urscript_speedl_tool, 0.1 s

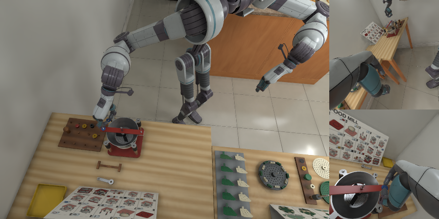R -258 890 438, -1 100 -1, -58 -1 -81, 4, tips 24 39 133, 27 73 135, 9 55 80. L 587 888 668, -3 100 1, 78 2 62, 23, tips 21 -28 153, 22 -88 154, 9 -54 93. Base. Camera 1113, 3 87 50, 100 -3 0

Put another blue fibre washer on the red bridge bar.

speedl(in_tool([0.216, -0.075, -0.037, 0.01, -0.01, -0.38]), a=5) # right
rq_move(255) # right
set_thumb([0.000, 0.000, 0.000]) # right
set_index([0.000, 0.000, 0.000]) # right
set_middle([0.000, 0.000, 0.000]) # right
speedl(in_tool([0.000, 0.000, 0.000, 0.00, 0.00, 0.00]), a=5) # left
rq_move(205) # left
set_thumb([0.000, 0.000, 0.000]) # left
set_index([0.000, 0.000, 0.000]) # left
set_middle([0.000, 0.000, 0.000]) # left
set_base([0.000, 0.000, 0.00])
